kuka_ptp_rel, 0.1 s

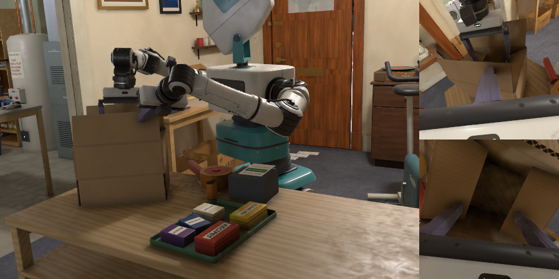R joints 114 4 -101 58 -69 92 -18, 550 -18 175, 8 0 -100, 94 -32 8, 125. L joints 85 43 -57 69 -51 84 -69, 553 130 265, 2 -88 -48, -98 9 -20, 0. Torso joints 308. Base. Camera 1144 1340 517, -55 -80 -24, -82 57 -6

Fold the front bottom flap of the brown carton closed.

R: PTP_REL {A1 -0.02, A2 -0.06, A3 -0.01, A4 -0.10, A5 0.00, A6 0.02, A7 -0.04}
R: GRIP(125.2)
L: PTP_REL {A1 -1.84, A2 -0.06, A3 0.04, A4 1.76, A5 0.35, A6 -1.21, A7 -0.50}
